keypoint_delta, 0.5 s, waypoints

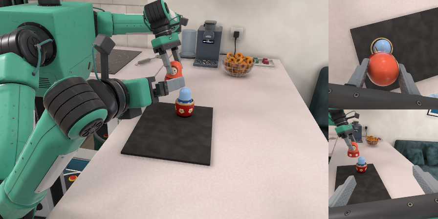R -14 206 526, 54 14 83, 82 -31 -48, 110. L 46 300 942, 34 90 -25, -59 0 -81, 54. Camera 1336, 1 45 89, 100 -2 0

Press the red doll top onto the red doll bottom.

R500500500500500501500499501 L513498491507499506496499491
